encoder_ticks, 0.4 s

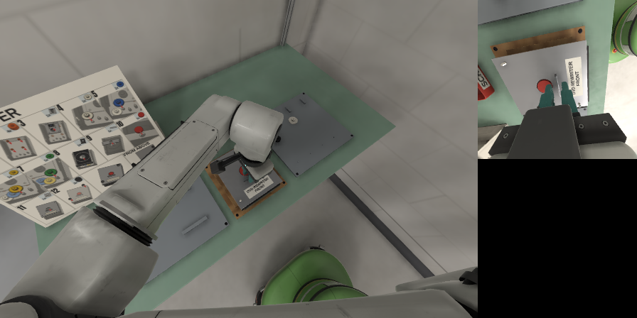R joints -68 82 112 127 -70 -78 29, 622 31 70, 0 0 -100, -100 1 0, 18. Torso joints 508. Base. Head -34 64. Camera 493 160 540, 36 -25 -90, -57 -82 0
1271,2980,3319,3488,1247,1164,2373,18,508,0,0,2048,1656,2777

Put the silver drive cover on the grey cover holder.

1275,2974,3328,3486,1263,1165,2366,13,508,0,0,2048,1656,2777
